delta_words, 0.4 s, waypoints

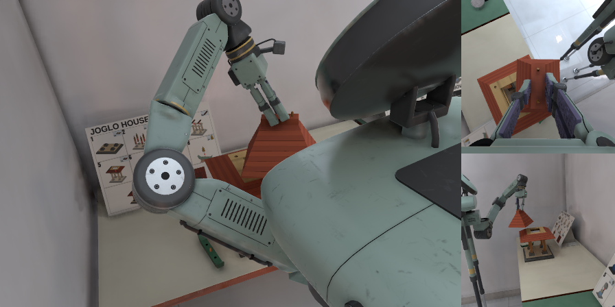R 69 358 729, 43 90 -7, -16 0 -99, 25. Base. Camera 768, -5 53 85, 99 10 0

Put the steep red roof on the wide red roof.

R left 25 up 5 away 81 ccw 23 close 25 B500500500
